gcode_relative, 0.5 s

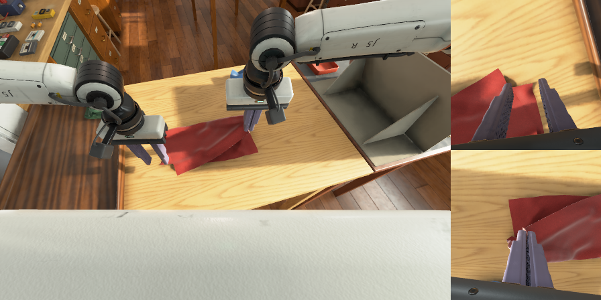R 441 -66 121, 19 0 -98, -4 100 -1, 2. L 363 201 62, 0 0 -100, -3 100 0, 40. Base. Head 0 60. Camera 137 0 509, 50 0 -87, 0 -100 0

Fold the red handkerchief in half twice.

T1 G91 G1 X3.5 Y0.1 Z3.8 A0.0 B-1.1 C0.0 S0.0
